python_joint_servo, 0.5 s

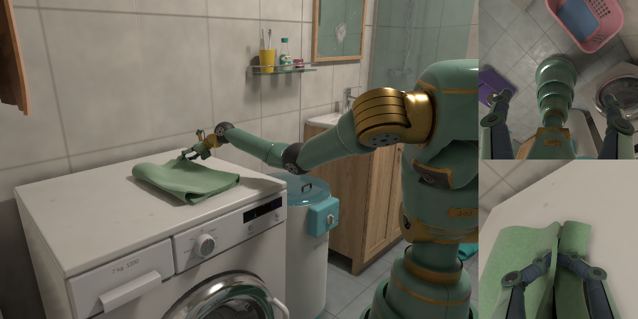R joints -43 25 127 59 46 -51 103, -299 -657 886, -17 -83 -54, -74 47 -48, 0, tips 0 -7 95, 0 1 93. L joints 100 18 -69 101 -82 111 -4, 357 -4 1022, 0 0 -100, 0 -100 0, 83, tips 0 50 96, 0 -49 97. Torso joints 311. Camera 711 -394 1204, -95 -8 -30, -7 100 -3
right.servo_j([-0.748, 0.445, 2.212, 1.023, 0.804, -0.890, 1.805])
right.gripper.move(0.000)
right.move_thumb(0.000, -0.007, 0.095)
right.move_index(0.000, 0.001, 0.093)
left.servo_j([1.744, 0.313, -1.204, 1.771, -1.427, 1.936, -0.074])
left.gripper.move(0.083)
left.move_thumb(0.000, 0.050, 0.096)
left.move_index(0.000, -0.049, 0.097)
torso.move(0.311)

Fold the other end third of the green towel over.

right.servo_j([-0.753, 0.442, 2.214, 1.043, 0.790, -0.903, 1.832])
right.move_thumb(0.000, 0.015, 0.078)
right.move_index(0.000, -0.025, 0.068)
